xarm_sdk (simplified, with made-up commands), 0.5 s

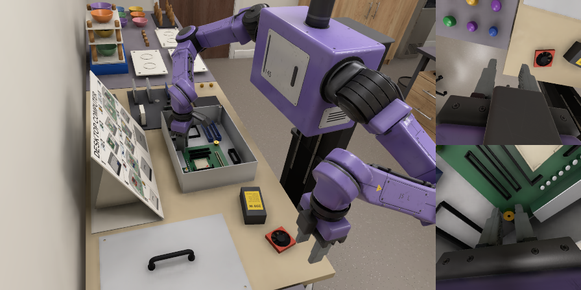R 371 -140 30, -1 0 -100, 60 80 0, 24. L 280 420 170, 0 0 -100, -7 -100 0, 40. Base. Camera 652 685 740, -35 -70 -62, -92 39 8
right.set_servo_cartesian([370.9, -140.0, 29.8, -179.8, -0.4, 143.2])
right.set_gripper_position(213)
left.set_servo_cartesian([279.7, 419.7, 170.1, 179.9, -0.1, -3.9])
left.set_gripper_position(359)
base.move(0.0, 0.0, 0.0)

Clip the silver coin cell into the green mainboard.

right.set_servo_cartesian([370.5, -188.5, 106.2, -180.0, -0.3, 145.3])
right.set_gripper_position(258)
left.set_servo_cartesian([279.9, 419.9, 170.1, 179.8, -0.1, -4.0])
